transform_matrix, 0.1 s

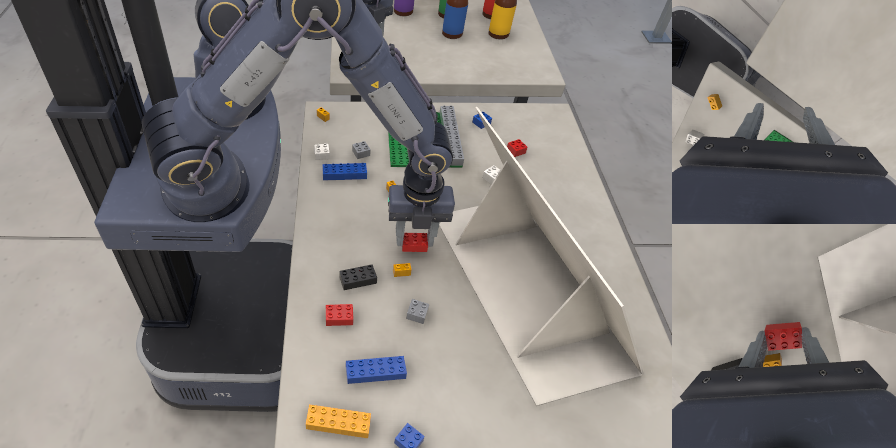R 457 -199 35, 0 0 -100, 100 0 0, 46. L 366 335 122, 0 0 -100, 82 57 0, 55. Base. Camera 328 -894 851, -2 67 -75, 100 3 0
right matrix: 0.000 1.000 0.003 0.457 1.000 0.000 0.000 -0.199 0.000 0.003 -1.000 0.035; gripper: 0.046
left matrix: -0.571 0.821 0.002 0.366 0.821 0.571 -0.002 0.335 -0.003 0.000 -1.000 0.122; gripper: 0.055
base: 0.000 0.000 0.000

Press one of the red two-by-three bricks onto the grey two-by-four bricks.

right matrix: -0.139 0.990 0.002 0.457 0.990 0.139 0.000 -0.182 0.000 0.002 -1.000 0.061; gripper: 0.036
left matrix: -0.571 0.821 0.002 0.366 0.821 0.571 -0.002 0.335 -0.003 0.001 -1.000 0.122
